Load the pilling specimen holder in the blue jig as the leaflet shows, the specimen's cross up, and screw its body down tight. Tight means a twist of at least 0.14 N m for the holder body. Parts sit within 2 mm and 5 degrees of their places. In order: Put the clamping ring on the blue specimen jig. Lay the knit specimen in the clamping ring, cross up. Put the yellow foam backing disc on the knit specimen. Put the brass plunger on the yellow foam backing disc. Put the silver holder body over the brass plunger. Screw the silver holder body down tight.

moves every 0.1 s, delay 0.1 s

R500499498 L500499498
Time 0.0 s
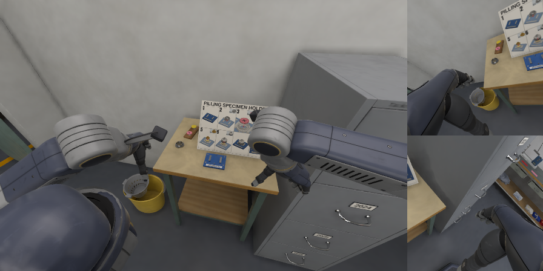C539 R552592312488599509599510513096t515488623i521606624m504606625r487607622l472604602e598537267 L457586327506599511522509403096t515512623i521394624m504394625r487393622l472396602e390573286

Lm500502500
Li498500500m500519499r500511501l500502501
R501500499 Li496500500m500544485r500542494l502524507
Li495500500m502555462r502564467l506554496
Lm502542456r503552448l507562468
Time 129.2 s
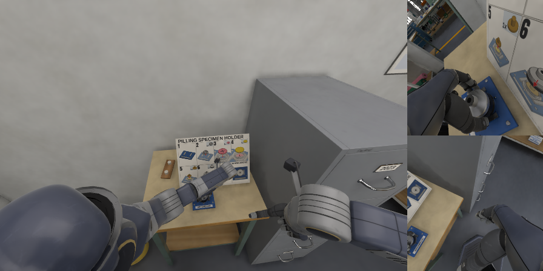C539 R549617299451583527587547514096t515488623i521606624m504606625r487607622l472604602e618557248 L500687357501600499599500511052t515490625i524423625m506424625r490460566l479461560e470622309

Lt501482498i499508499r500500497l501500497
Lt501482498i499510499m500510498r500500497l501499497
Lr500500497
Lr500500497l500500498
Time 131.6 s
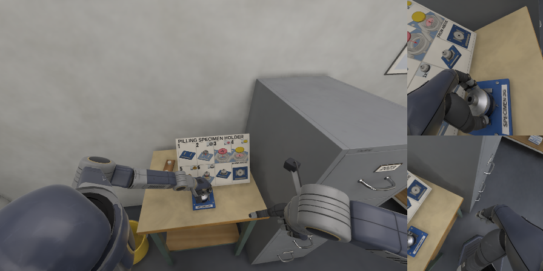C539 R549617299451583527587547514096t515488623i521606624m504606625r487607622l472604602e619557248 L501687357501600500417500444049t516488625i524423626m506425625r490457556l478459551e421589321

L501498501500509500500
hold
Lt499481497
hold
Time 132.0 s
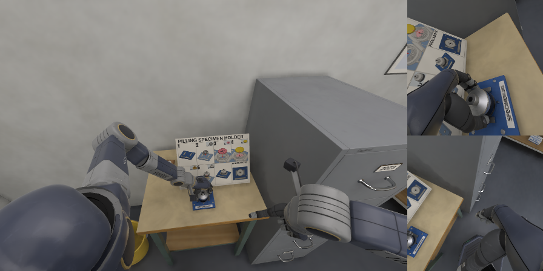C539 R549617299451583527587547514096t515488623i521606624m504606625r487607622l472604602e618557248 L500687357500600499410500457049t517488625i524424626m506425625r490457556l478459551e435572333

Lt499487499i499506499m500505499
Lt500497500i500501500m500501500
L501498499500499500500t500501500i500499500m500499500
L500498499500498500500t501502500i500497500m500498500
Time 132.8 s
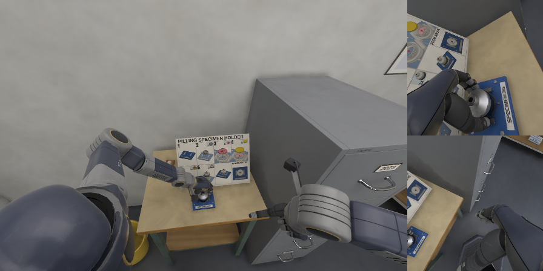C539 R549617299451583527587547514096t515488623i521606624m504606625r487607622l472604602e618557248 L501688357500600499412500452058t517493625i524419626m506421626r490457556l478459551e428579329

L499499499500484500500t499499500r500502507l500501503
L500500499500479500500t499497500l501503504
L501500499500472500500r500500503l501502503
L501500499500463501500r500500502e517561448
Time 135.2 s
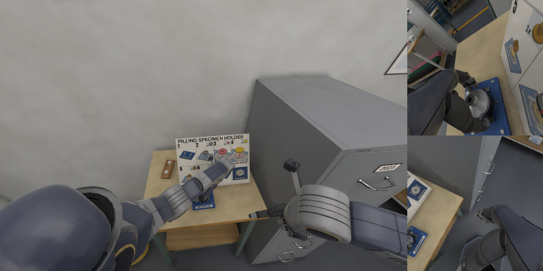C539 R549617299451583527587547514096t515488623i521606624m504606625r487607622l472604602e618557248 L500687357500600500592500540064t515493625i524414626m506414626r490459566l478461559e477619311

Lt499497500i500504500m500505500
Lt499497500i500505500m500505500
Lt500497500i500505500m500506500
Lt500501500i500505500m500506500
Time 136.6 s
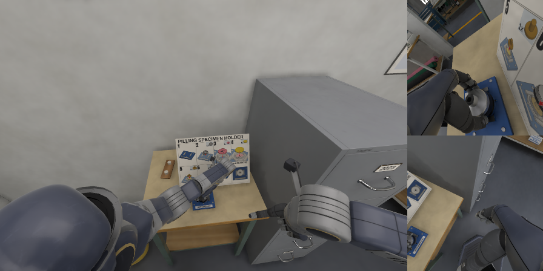C539 R549617299451583527587547514096t515488623i521606624m504606625r487607622l472604602e618557248 L500687357501600499597500525049t515488625i523423625m506424626r490459561l479460556e473621309

L499500501501554499500r500499497l500499498
L500500501501554499500e460515476
L500501500500553500500m500509498r500499497l500499498
L501500500500552500500e462510470
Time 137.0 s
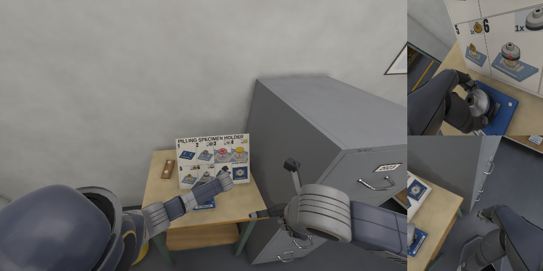C539 R549617299451583527587547514096t515488623i521606624m504606625r487607622l472604602e618557248 L500687358501600500585499448049t515488625i523424625m506425625r490459558l479459553e457629300

L502500499500550499500
L502500499500549499500r499499499l500499499e465503471
L502500499500549499500e462495484
L502500500500551499500e455483503
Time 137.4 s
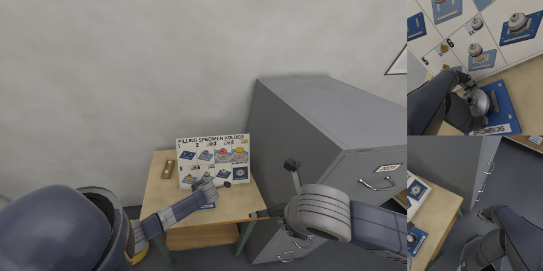C539 R549617299451583527587547514096t515488623i521606624m504606625r487607622l472604602e619557248 L500687358500600499525499403049t514488625i523424626m506425625r490458556l478459552e442632287

L502500499500553499500e450468523
L501500498500548499500
L500500498500540499500t504481498e468452544
L501500498500536499500
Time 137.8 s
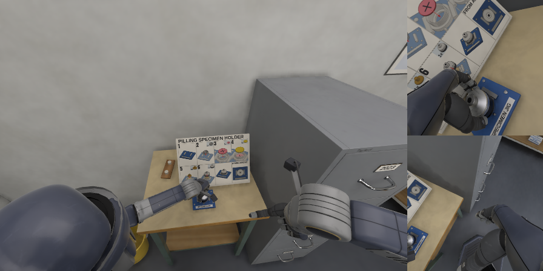C539 R549617299451583527587547514096t515488623i521606624m504606625r487607622l472604602e619557248 L501687357500600500452500412049t514488625i523424626m506425625r490457556l478458551e423620294

L500499500500525499500
L500499500499511499500
L500499499t500481497
L500499499500500500500
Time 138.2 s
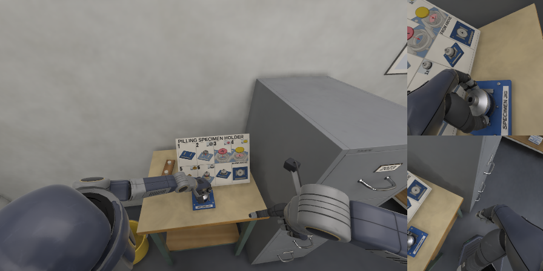C539 R549617299451583527587547514096t515488623i521606624m504606625r487607622l472604602e619557248 L501688357501600500423500436049t517488625i523424626m506425625r490457556l478458551e417603309

hold
L500499499t500482498m500508498
Lt500491499i500504499m500504499
Lt501500500i500499500m500499500
L500499499500499500500t500502500i500498500m500498500
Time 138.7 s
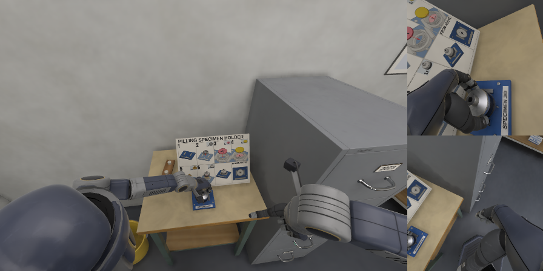C539 R549617299451583527587547514096t515488623i521606624m504606625r487607622l472604602e619557248 L501688357501600499423500436050t516489624i524424625m506425625r490457556l478458551e417603310

L500499499500498500500t500503500i500497500m500497500
L500500498500493500500t500503500i500496500m500496500
L500500498500486500500t500506500i500491500m500490500r500501502l500501502
L501500498500475501500t499503500r500501504
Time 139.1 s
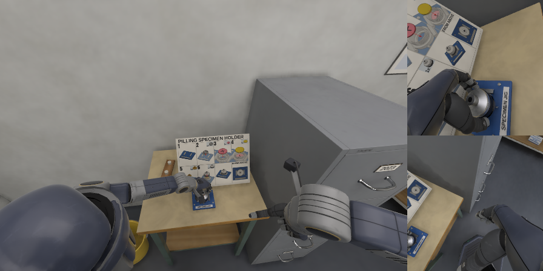C539 R549617299451583527587547514096t515488623i521606624m504606625r487607622l472604602e619557248 L501688357501600499428500430057t516492624i524419626m506421626r490457556l478458551e417606307

L501499498500463501500t499500500i500495500r501503505l501502505
L500499499500454501500r500501506l500501504e540550454
L499499500500450501500r500500504l500500503
L499500499500450501500r500499503l500500502e550527484
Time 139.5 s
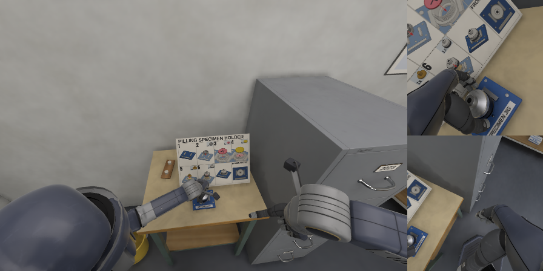C539 R549617299451583527587547514096t515488623i521606624m504606625r487607622l472604602e619557248 L501687358501600499478499402066t515494625i524413626m506413625r490460562l478460556e427625289

L498501498500450502500r500500502
L498501498500450502500r500500502l501500501e537502523
L499500498500450502500l501500501
L499498499501450502500r500500501
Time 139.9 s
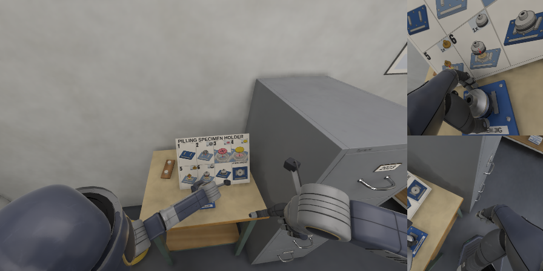C539 R549617299451583527587547514096t515488623i521606624m504606625r487607622l472604602e618557248 L500688358501600499551498414065t515493625i524413626m506413625r490459565l478460558e446633288

L500498498501449501500l500501501e539486536
L501498498500449501500
L501498498499449501500l500501501
L501499498499450500500
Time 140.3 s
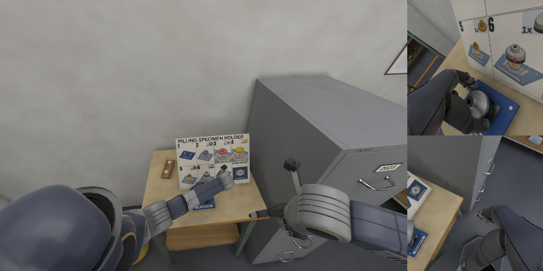C539 R549617299451583527587547514096t515488623i521606624m504606625r487607622l472604602e618557248 L499688357500600500596500473065t515493625i524413626m506413625r490460566l478461559e462628302

L501499498500450500500
L501498498500457500500
L500498498500477500500
L499499498500494500500
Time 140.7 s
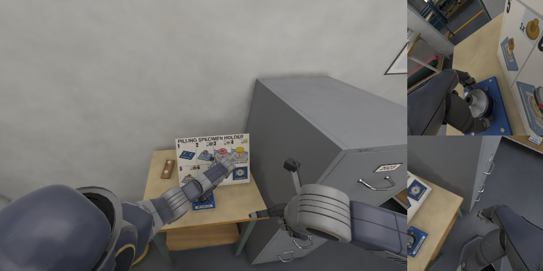C539 R549617299451583527587547514096t515488623i521606624m504606625r487607622l472604602e618557248 L500688357501600500592500539065t515493625i524413626m506413625r490460566l479461559e476620310

hold
hold
hold
L500499500500500500500
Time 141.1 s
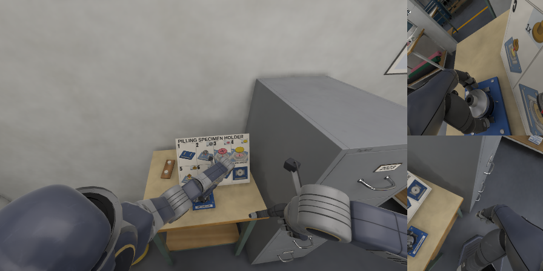C539 R549617299451583527587547514096t515488623i521606624m504606625r487607622l472604602e618557248 L500688357501600500592500540065t515493625i524413626m506413625r490460566l479461559e477619310

L499499501
hold
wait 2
Lt500495500i500504500m500505500
hold
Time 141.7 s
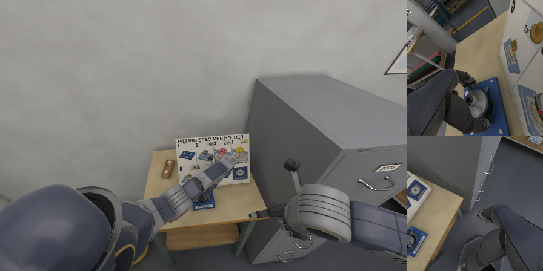C539 R549617299451583527587547514096t515488623i521606624m504606625r487607622l472604602e618557248 L500688357501600500592500540065t515493625i524413626m506413625r490460566l479461559e477619310

L499500499i500504500m500505500
Lt500496500i500504500m500505500
Lt500501500i500505500m500505500
Li500505500m500505500
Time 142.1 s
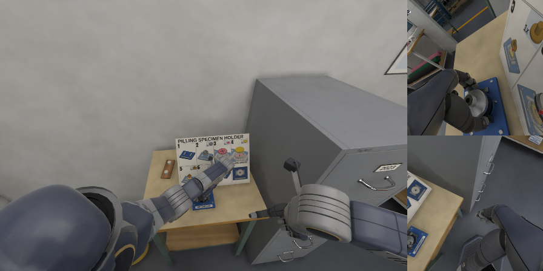C539 R549617299451583527587547514096t515488623i521606624m504606625r487607622l472604602e618557248 L500688357501600500592500540056t515490625i524418626m506419626r490460566l479461559e477619310

Li500505500m500505500
Li500505500m500500499
Li500506500
L500499499i500501500m500501500
Lt500493500i500503500m500505500
Lt500486499i499506499m500508499r500500497l501499498
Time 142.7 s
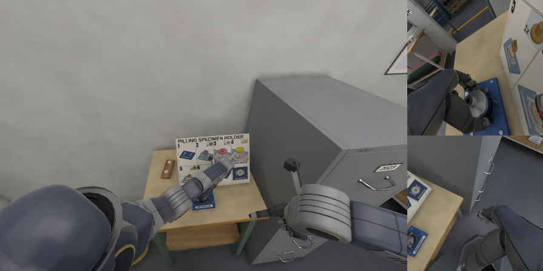C539 R549617299451583527587547514096t515488623i521606624m504606625r487607622l472604602e618557248 L500688357501600499592500540053t515491625i524425626m506422625r490460566l479461559e477619310

Lt501481498i499509498m500509498
Li499509498r500500497l501500497
Lt501481498i499511498m500511497r500500497l500500498
L500499498l500500498
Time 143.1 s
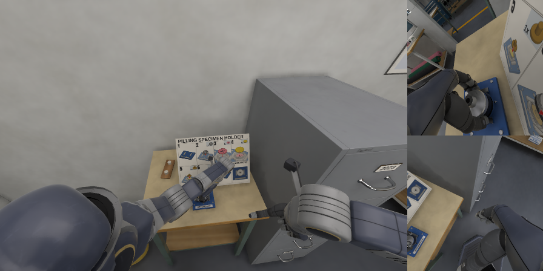C539 R549617299451583527587547514096t515488623i521606624m504606625r487607622l472604602e618557248 L500688357501600499592500540049t516489624i524425625m506424625r490460562l479461556e477619310

Lt500482498r500500497l500500498
Lr500500497l500499498
hold
Lr500499497l500499498
L500499498500502500500
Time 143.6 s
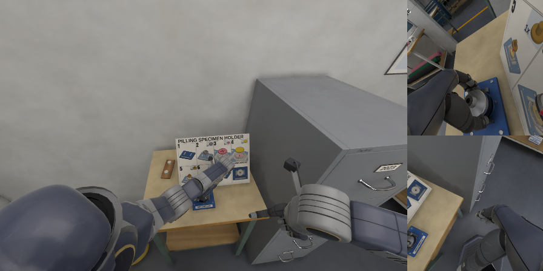C539 R549617299451583527587547514096t515488623i521606624m504606625r487607622l472604602e618557248 L500688357501600500592500540049t516489625i524425626m507424625r490460559l479460554e477619310

L500499499500518500500e490505496
L500499500500539500500r499499499l500499498
L500499500500552499500
L500500500500554499500
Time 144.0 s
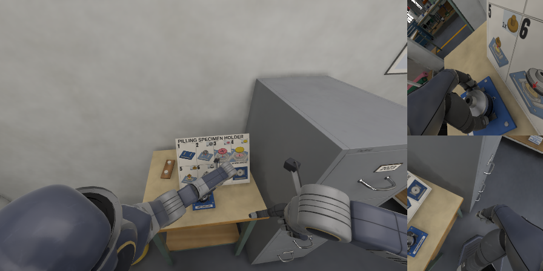C539 R549617299451583527587547514096t515488623i521606624m504606625r487607622l472604602e618557248 L500688357500600499600500503049t516489625i524426626m507424625r490458557l478459552e472622308

L500500499501554499500r500498499e460516476
L500500499501554499500
L500500499500553500500
L500500499500551500500e466511464
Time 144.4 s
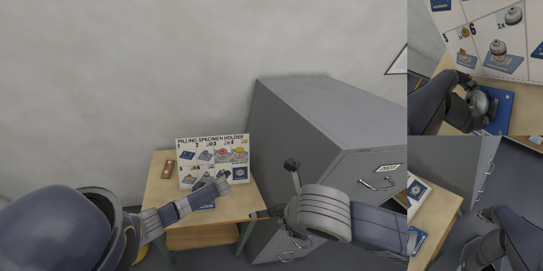C539 R549617299451583527587547514096t515488623i521606624m504606625r487607622l472604602e618557248 L500688357501600499571499429049t516489625i524426626m507425625r490457556l478458551e455630297

L501500498500549499500
L501500498501548499500e470502471
L501500499501549499500e463492489
L500500499500551499500
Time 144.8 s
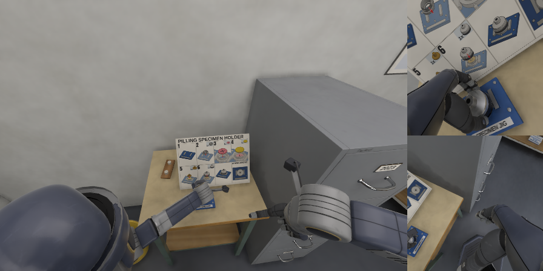C539 R549617299451583527587547514096t515488623i521606624m504606625r487607622l472604602e618557248 L501688358500600500505500400049t515489625i524426626m506425625r490457556l478458551e441633282

L499500499500550499500e449465532
L499500499500544499500
L499500499499537499500
L498499500499530499500
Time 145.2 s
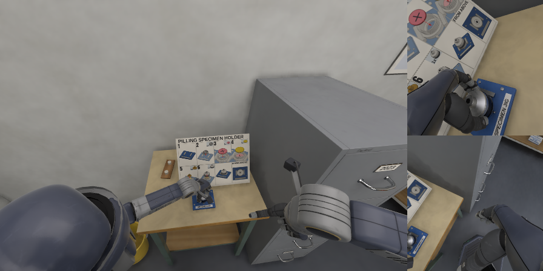C539 R549617299451583527587547514096t515488623i521606624m504606625r487607622l472604602e619557248 L502688357500600500439500421049t515489625i524426626m506425625r490457556l478458551e422621293

L498499501500517499500
hold
hold
L498499500
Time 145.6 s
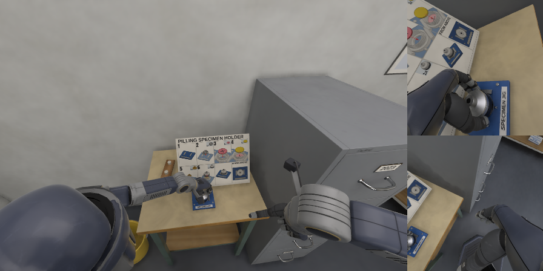C539 R549617299451583527587547514096t515488623i521606624m504606625r487607622l472604602e618557248 L501688357501600499423500436049t516489625i524426626m506425625r490457556l478458551e417608305

Lt500487499i499506499m500507499
Lt500497500i500502500m500502500
L498499500500499500500t500501500i500499500m500499500
L498499500500498500500t500503500i500498500m500498500
L499500499500495501500t499504500i500497500m500497500
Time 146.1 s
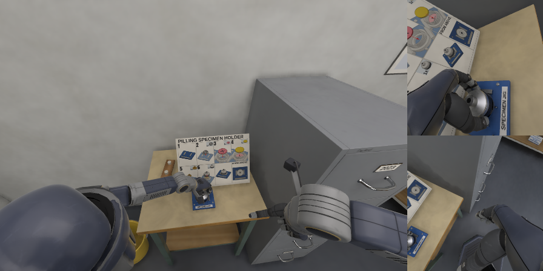C539 R549617299451583527587547514096t515488623i521606624m504606625r487607622l472604602e618557248 L501688357501600499424500435051t516490625i525424626m506424626r490457556l478458551e417608304

L500500499500489501500t499505500i500494500m500493500r500501501l500500501
L500500498500480500500i499488500m500491500r500502503l500501504
L501499498500469500500t499500500i499491500r500504505l500501503e524542459
L500499499500459501500i499496500r500502506l501502505
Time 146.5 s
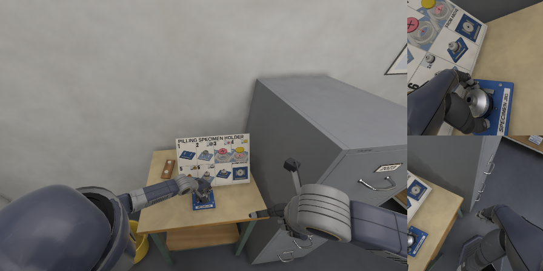C539 R549617299451583527587547514096t515488623i521606624m504606625r487607622l472604602e619557248 L501688357501600499436500423063t515495625i525417626m507417626r490458557l478459552e420616296

L500499500500453501500l500500503e549540462
L500499499500451501500l500500503
L499500498500451501500r500500502l500500502e544515498
L498501497500452502500r500500502
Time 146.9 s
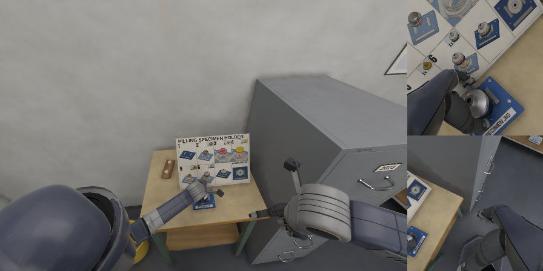C539 R549617299451583527587547514096t515488623i521606624m504606625r487607622l472604602e618557248 L501687358501600499497499400066t515494625i524413626m507413626r490460563l478460557e438633281

L499500498501452502500r500500502
L499499499501450501500r500500502l501500501e532490542
L500498499500449501500
L501498499500449501500
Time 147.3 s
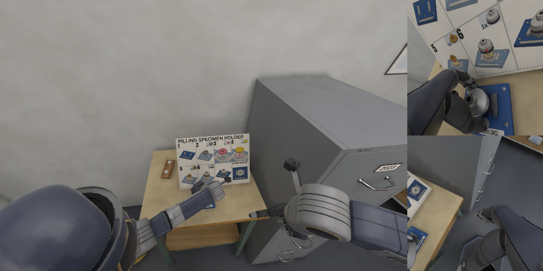C539 R549617299451583527587547514096t515488623i521606624m504606625r487607622l472604602e618557248 L500688357501600500565499424066t515494625i524413626m507413626r490460565l478460558e452632292

L501498498500450501500l500501501
L501498498499450501500
L501498497499450500500e536478526
L501498497500450500500
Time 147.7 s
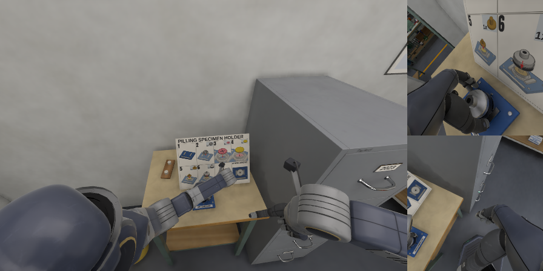C539 R549617299451583527587547514096t515488623i521606624m504606625r487607622l472604602e618557248 L499688357500600500600500490066t515494625i524413626m507413626r490460566l479461559e468626304

L500499498500465500500
L500499498500485500500
L499499499500497500500
hold
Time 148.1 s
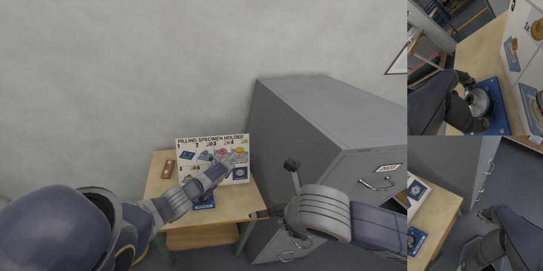C539 R549617299451583527587547514096t515488623i521606624m504606625r487607622l472604602e618557248 L500688356500600500592500540066t515494625i524413626m507413626r490460566l478461560e477619310

Li500499500m500502500
Lt500497500i500503500m500505500
hold
Lt500497500m500505500
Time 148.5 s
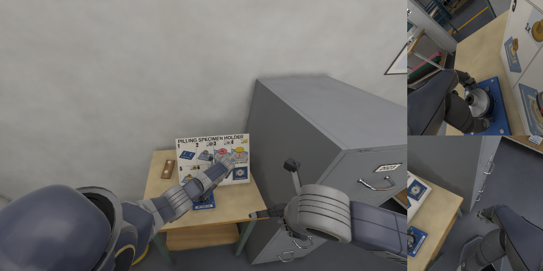C539 R549617299451583527587547514096t515488623i521606624m504606625r487607622l472604602e618557248 L500688357500600500592500540064t515493625i524413626m506415626r490460566l478461560e477619310

Lt500497500i500503500m500505500
Lt500497500m500505500
Lt500497500i500503500m500506500
Lt500497500i500504500m500506500
